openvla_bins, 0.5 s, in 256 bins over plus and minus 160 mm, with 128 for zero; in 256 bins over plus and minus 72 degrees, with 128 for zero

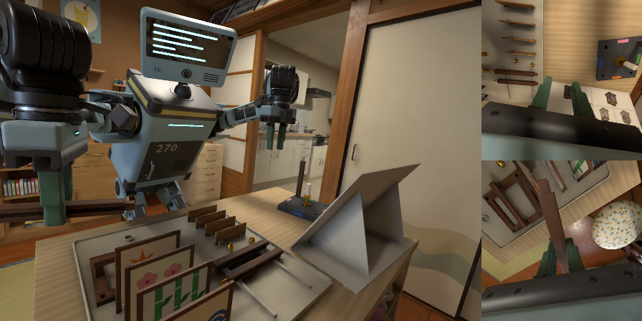R -243 69 294, -9 98 19, 37 21 -90, 17. L 110 -47 704, -8 98 20, 83 -4 56, 33. Base. Camera 360, 9 -98 -19

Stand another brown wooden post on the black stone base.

128 128 128 128 128 128 0 128 128 128 128 128 128 78 126 125 126
